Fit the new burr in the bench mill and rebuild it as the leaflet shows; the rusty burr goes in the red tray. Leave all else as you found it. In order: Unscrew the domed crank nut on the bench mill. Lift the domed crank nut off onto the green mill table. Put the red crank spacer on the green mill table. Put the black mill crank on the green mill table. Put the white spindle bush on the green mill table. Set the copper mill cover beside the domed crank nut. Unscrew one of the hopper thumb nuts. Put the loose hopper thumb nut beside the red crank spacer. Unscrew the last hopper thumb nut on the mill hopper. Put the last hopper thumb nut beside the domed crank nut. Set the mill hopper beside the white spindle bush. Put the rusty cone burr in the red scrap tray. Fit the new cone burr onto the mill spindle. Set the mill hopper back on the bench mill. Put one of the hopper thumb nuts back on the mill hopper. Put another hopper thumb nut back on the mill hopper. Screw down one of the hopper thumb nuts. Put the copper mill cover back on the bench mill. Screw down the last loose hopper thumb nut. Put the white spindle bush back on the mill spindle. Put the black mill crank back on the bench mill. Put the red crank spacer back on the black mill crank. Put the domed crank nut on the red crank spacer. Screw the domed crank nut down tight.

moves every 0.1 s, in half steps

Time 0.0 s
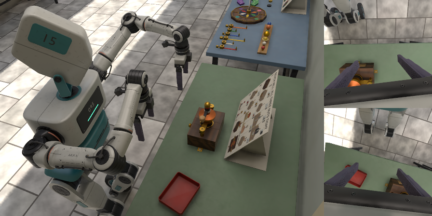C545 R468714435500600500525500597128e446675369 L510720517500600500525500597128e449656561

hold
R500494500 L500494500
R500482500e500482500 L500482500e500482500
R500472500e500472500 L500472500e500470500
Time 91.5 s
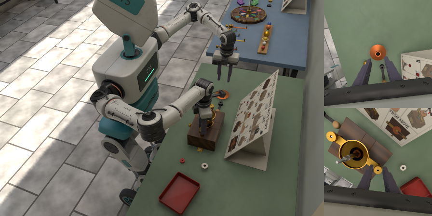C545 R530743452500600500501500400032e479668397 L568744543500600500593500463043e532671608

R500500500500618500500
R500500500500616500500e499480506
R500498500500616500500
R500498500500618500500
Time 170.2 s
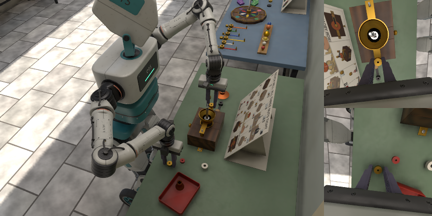C545 R489772425500600500593500463037e439684373 L545743490500600500407500537023e538645559

L500510500
hold
hold
hold
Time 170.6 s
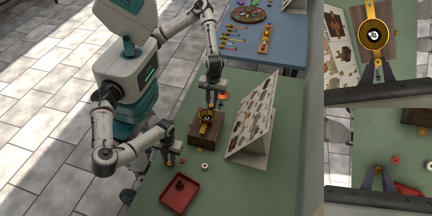C545 R489772425500600500593500463023e439684373 L545743490500600500407500537023e538645559

hold
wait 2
R500480500 L502502500500550500500
R505456497 L502502500500600500500e516526510
R523440489 L502502500500616500500
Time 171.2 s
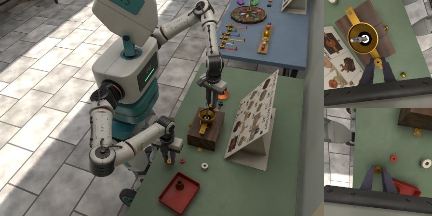C545 R490766425500600500593500463023e438682373 L545743490500600500435500576023e540648560

R540434481 L502504500500618500500e514526510
R556434472 L502504500500618500500
R563440470 L502504500500618500500
R551454475 L502504500500618500500e511526507
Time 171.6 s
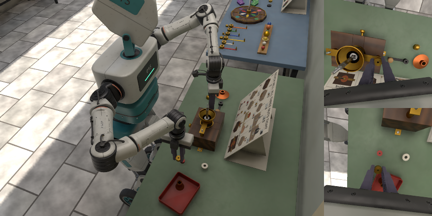C545 R501752419499600500593501463023e441676374 L545743490500600500518500598023e543654562

R533470483 L502504500500620500500
R516484492 L502504500500620500500e507520504
R507496497 L502504500500618500500
L502504500500618500500
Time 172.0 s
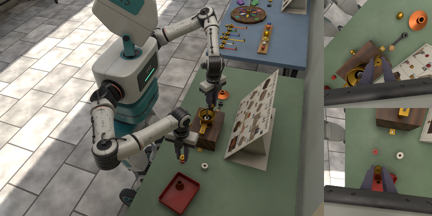C545 R505749417500600500593500463023e443675375 L545743490500600500588500547023e544659563

L502504500500618500500e507520504
L502504500500618500500
L500504500500618500500e505518503
L500504500500618500500
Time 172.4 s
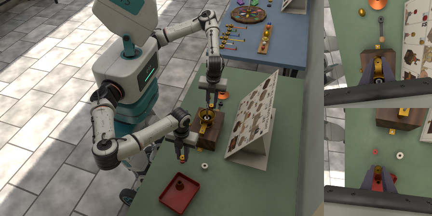C545 R505749417500600500593500463023e443675375 L545743490500600500592500461023e546663564

L500504500500620500500e505516503
L500504500500620500500
L500504500500618500500e504516501
L500504500500618500500
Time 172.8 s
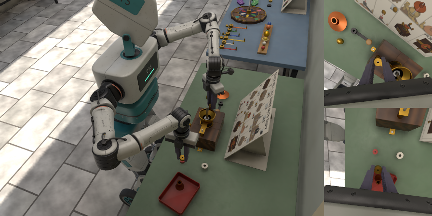C545 R505749417500600500593500463023e443675375 L545743490500600500527500404023e547666564

L500504500500618500500e503514503
L500504500500618500500
L500504500500620500500e503514503
L500504500500620500500
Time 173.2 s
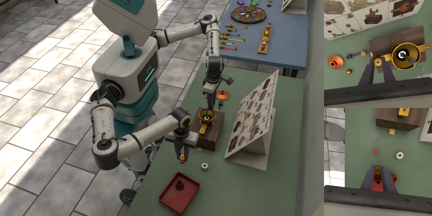C545 R505749417500600500593500463023e443675375 L545743490500600500441500419023e548669565

L500504500500610500514e502512500
L500504500500568500509
L500504502500524500500
hold
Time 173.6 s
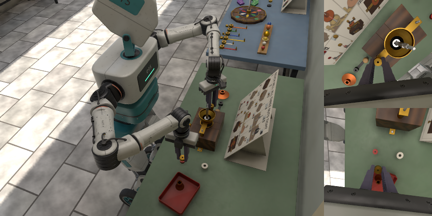C545 R504749417500600500593500463023e443675375 L545744490500600500413500450031e548671565

hold
L500500498500500500500
L500500498500492500500
L500500500500450500500
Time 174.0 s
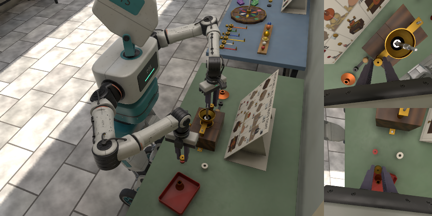C545 R505749417500600500593500463023e443675375 L545744490500600500417500444032e548671565

L500500500500406500500e498488500
L500498500500386500500
L500498500500382500500e496484499
L500500500500382500500
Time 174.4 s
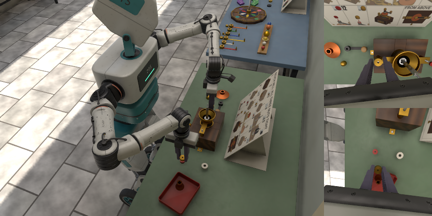C545 R505749417500600500593500463023e443675375 L545744490500600500488500401032e547668565

L500500500500382500500
L500498500500382500500e497484497
L500498500500382500500
L500500500500382500500e495480497
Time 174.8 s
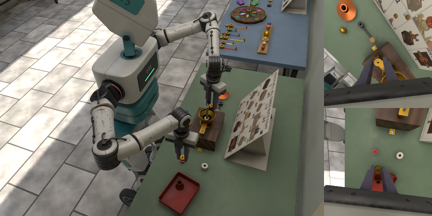C545 R505749417500600500593500463023e443675375 L545744490500600500570500429032e547666565

L500500500500382500500
L500498500500382500500
L500500500500382500500e495482495
L500500500500382500500
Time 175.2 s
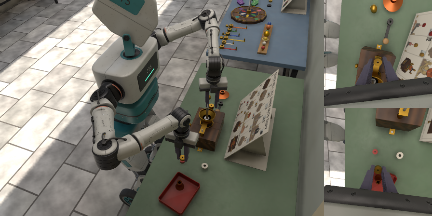C545 R505749417500600500593500463023e443675375 L545744490500600500599500511032e546662564

L500500500500382500500e493480494
L500500500500384500500
L500498500500384500500e491478494
L500500500500382502500
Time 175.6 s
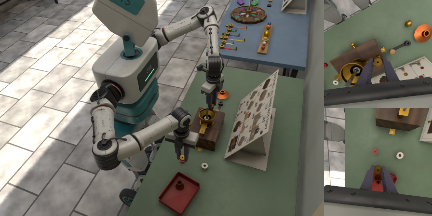C545 R505749417500600500593500463023e443675375 L545743490500600500554500584032e544657563

L500500500500382500500e491478494
L500500500500382500500
L500498500500382500500e489474495
L500500500500382500500
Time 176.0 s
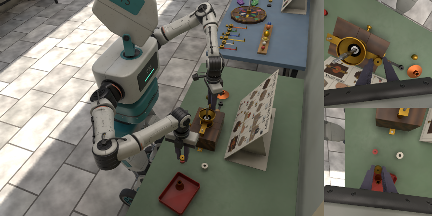C545 R505749417500600500593500463023e443675375 L545743490500600500468500595032e542652561

L500498500500382500500e486472490
L500498500500382500500
L500500500498390500481e484472490
L498500500500432500500
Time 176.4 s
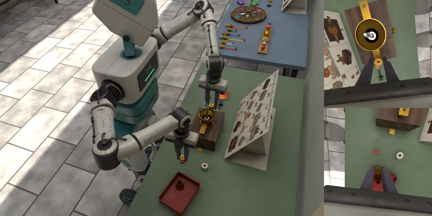C545 R505749417500600500593500463023e443675375 L545743490500600500409500541032e539646559

L498500500500478500500
hold
L501500502500500500500
hold
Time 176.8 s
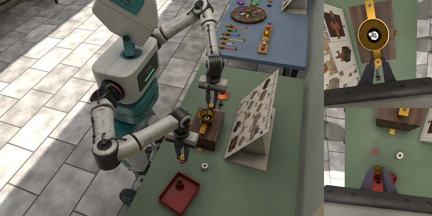C545 R505749417500600500593500463023e443675375 L545743490500600500407500537023e538646558

L501500502500508500500
L502500500500550500500
L502500500500594500500
L502500500500614500500e514526511
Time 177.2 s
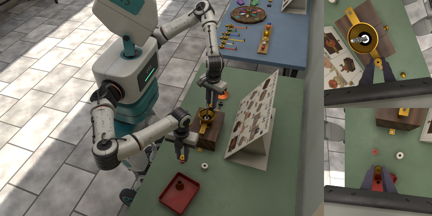C545 R505749417500600500593500463023e443675375 L545743490500600500434500575023e540649560

L502500500500618500500
L502502500500618500500e512524511
L502502500500618500500
L502502500500618500500e510522509
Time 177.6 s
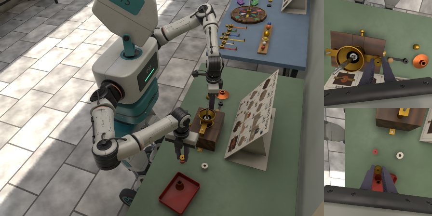C545 R505749417500600500593500463023e443675375 L545743490500600500518500598023e543654562

L502502500500618500500
L502502500500618500500
R500500500 L502502500500618500500e507518506
L502502500500618500500
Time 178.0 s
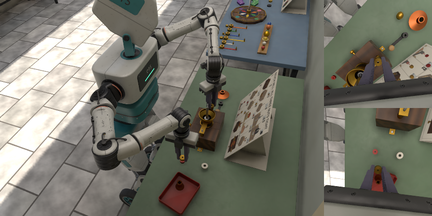C545 R505749417500600500593500463023e443675375 L545743490500600500588500547023e545659563

L502502500500618500500
L502502500500618500500e506518501
L500502500500618500500
L500502500500618500500
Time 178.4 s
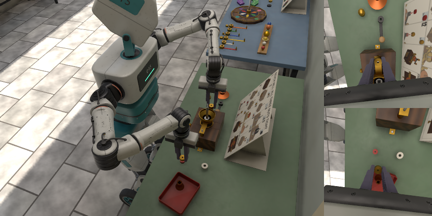C545 R504749417500600500593500463023e443675375 L545743490500600500592500461023e546663564

L500502500500618500500e504514501
L500502500500618500500
L500502500500618500500
L500502500500618500500e504514501
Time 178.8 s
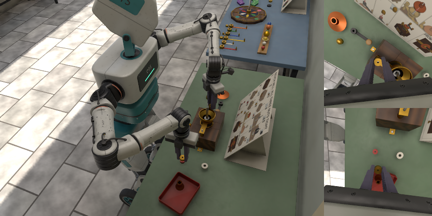C545 R505749417500600500593500463023e443675375 L545743490500600500527500404023e547667565

L500502500500618500500
L500502500500618500500e502510500
L500502500500618500500
L500502502500618500500
